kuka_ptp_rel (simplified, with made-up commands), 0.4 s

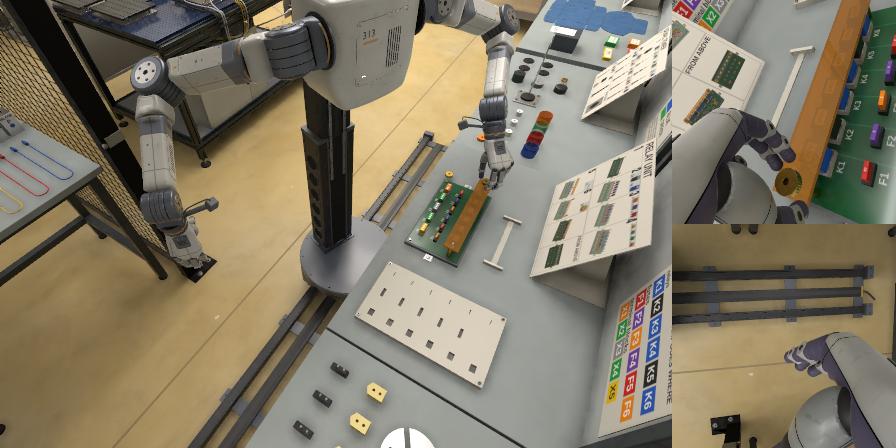R joints 107 134 -129 102 71 -75 -4, 62 -582 102, -66 24 -71, 67 -24 -70, 96, tips 15 -12 123, 21 106 124, 4 106 125, -13 107 122, -28 104 102. L joints 12 69 -53 123 24 -41 43, 395 252 83, 0 -1 -100, -91 41 0, 37, tips 15 -21 124, 24 -72 125, 6 -73 126, -10 -40 66, -21 -39 60. Torso joints 821. Base. Camera 786 -628 910, -51 37 -78, 60 80 -2

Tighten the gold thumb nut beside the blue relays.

L: PTP_REL {A1 -5.36, A2 -19.10, A3 6.91, A4 1.99, A5 -19.60, A6 -40.73, A7 33.38}
L: GRIP(36.1)
